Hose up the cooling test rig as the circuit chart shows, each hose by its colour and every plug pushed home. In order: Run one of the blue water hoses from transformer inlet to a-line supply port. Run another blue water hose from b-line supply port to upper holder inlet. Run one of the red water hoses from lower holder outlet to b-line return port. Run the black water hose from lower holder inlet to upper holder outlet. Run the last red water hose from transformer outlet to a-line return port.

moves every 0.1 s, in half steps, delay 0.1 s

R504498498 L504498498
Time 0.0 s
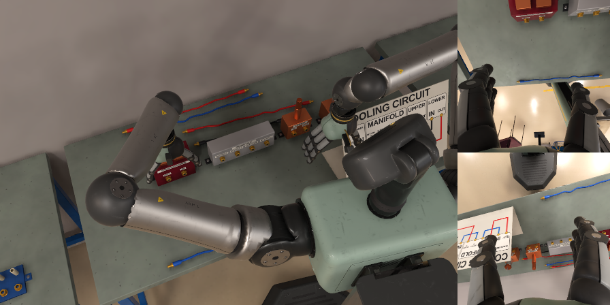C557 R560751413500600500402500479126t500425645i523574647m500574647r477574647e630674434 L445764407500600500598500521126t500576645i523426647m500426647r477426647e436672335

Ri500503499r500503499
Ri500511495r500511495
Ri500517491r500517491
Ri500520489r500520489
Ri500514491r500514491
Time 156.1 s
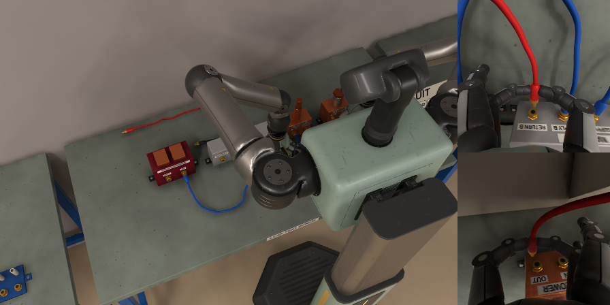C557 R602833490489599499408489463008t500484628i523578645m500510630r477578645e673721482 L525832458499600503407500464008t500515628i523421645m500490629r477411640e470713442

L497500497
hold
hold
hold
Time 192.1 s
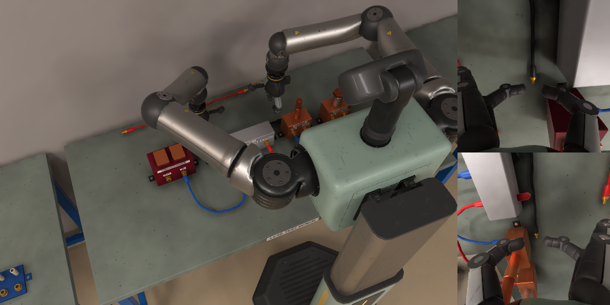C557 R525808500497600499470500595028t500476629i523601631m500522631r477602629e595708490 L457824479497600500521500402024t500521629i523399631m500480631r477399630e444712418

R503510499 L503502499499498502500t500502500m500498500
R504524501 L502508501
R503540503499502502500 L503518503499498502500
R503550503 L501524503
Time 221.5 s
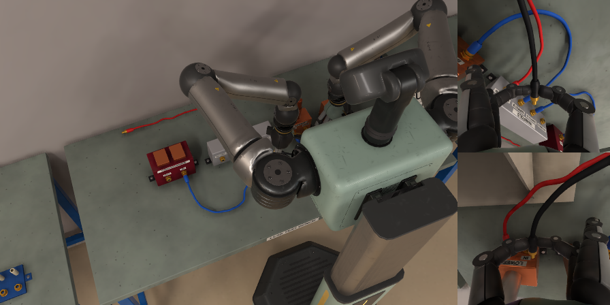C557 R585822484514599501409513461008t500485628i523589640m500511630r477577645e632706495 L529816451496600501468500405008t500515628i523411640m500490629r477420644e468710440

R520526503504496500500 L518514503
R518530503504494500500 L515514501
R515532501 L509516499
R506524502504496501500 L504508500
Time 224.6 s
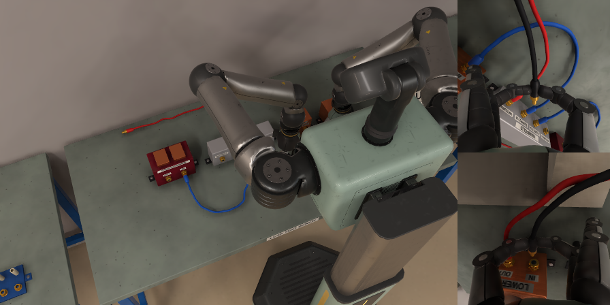C557 R590832486514599506411515457008t500485628i523589640m500511630r477577645e636715495 L534821452497600501468500405008t500515628i523411640m500490630r477420644e473713444

hold
hold
hold
hold
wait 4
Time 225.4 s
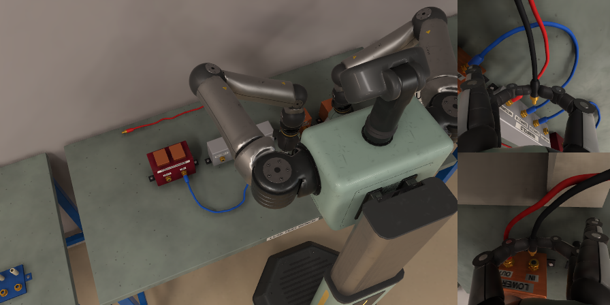C557 R590832486514599506411515457008t500485628i523589640m500511630r477577645e636715495 L534821452497600501468500405008t500515628i523411640m500490630r477420644e473713444

hold
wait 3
Rt500511494m500479485
hold
hold
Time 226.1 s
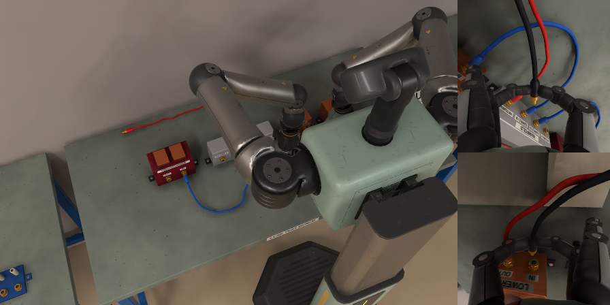C557 R590832486514599506411515457008t500485628i523589640m500511630r477577645e636715495 L534821452497600501468500405008t500515628i523411640m500490630r477420644e473713444

hold
hold
hold
hold
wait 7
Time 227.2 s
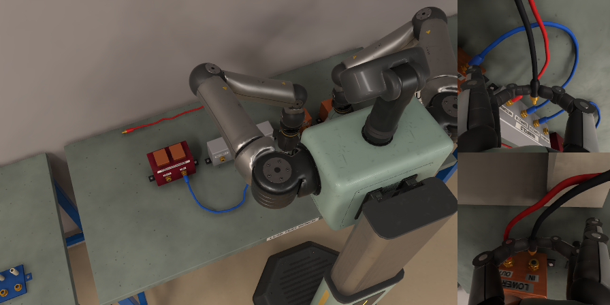C557 R590832486514599506411515457008t500485628i523589640m500511630r477577645e636715495 L534821452497600501468500405008t500515628i523411640m500490630r477420644e473713444

hold
hold
hold
hold
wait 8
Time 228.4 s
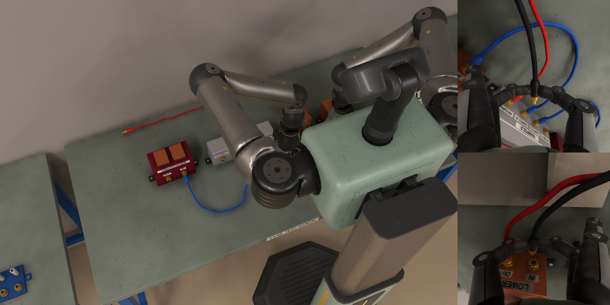C557 R590832486514599506411515457008t500485628i523589640m500511630r477577645e636715495 L534821452497600501468500405008t500515628i523411640m500490630r477420644e473713444

hold
hold
hold
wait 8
Lt500489494m500520487r500502500
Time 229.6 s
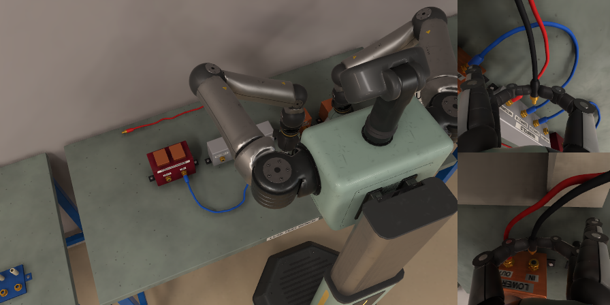C557 R590832486514599506411515457008t500485628i523589640m500511630r477577645e636715495 L534821452497600501468500405008t500515628i523411640m500490630r477420644e473713444

hold
hold
hold
hold
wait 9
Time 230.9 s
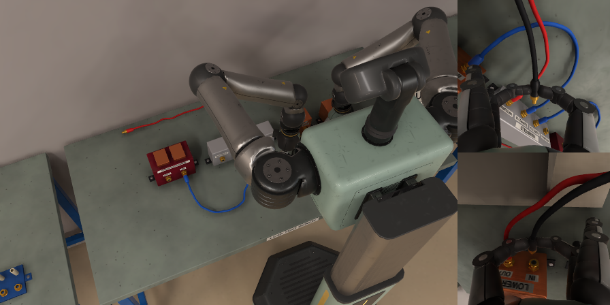C557 R590832486514599506411515457008t500485628i523589640m500511630r477577645e636715495 L534821452497600501468500405008t500515628i523411640m500490630r477422644e473713444

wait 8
Lm500520485r500501501
hold
hold
hold
hold
hold
hold
hold
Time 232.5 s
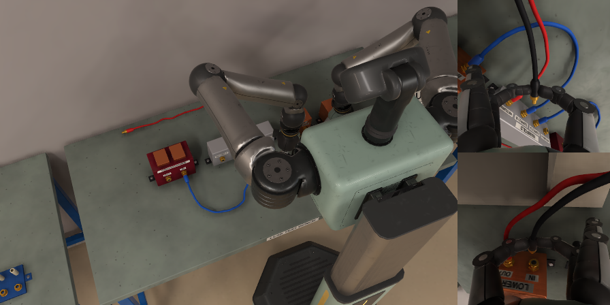C557 R590832486514599506411515457008t500485628i523589640m500511630r477577645e636715495 L534821452497600501468500405007t500515628i523411640m500490630r477423645e473713444

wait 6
R498494499
R495488502
R492488503
R492488503
